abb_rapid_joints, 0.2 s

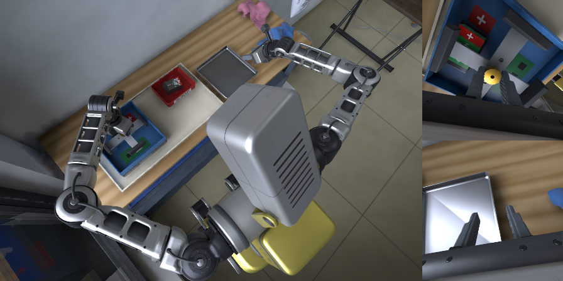R joints 73 81 -85 97 -105 40 17, 525 -444 891, 64 5 -77, 9 -100 1, 48. L joints 100 33 -107 76 -79 80 -24, 536 194 909, 0 0 -100, -91 -42 0, 27. Torso joints 372. Base. Camera 112 178 1746, 22 -25 -94, -63 -78 6
T_ROB_R: MoveAbsJ [73.2,80.9,-84.7,96.7,-105.5,40.1,17.1], vmax, fine, tool0;
T_ROB_R: g_MoveTo 47.7;
T_ROB_L: MoveAbsJ [99.5,32.9,-107.4,76.3,-79.2,79.9,-24.1], vmax, fine, tool0;
T_ROB_L: g_MoveTo 27.1;
Set_torso [372.0];
Set_base [0.0,0.0,0.0];

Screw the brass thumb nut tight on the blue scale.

T_ROB_R: MoveAbsJ [73.1,80.9,-84.8,96.8,-105.6,40.1,17.2], vmax, fine, tool0;
T_ROB_L: MoveAbsJ [99.1,33.2,-106.7,76.4,-80.0,80.3,-52.0], vmax, fine, tool0;
T_ROB_L: g_MoveTo 0.1;
Set_base [-0.1,0.0,0.0];
